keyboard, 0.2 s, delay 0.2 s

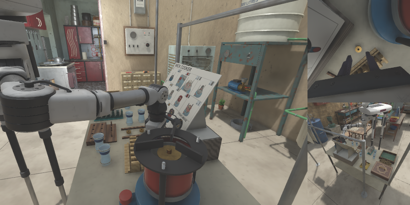R 16 389 537, 0 100 0, -38 0 -93, 42. Base. Camera 471, 1 35 94, 100 -2 0

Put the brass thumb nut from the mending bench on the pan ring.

> f6 q1
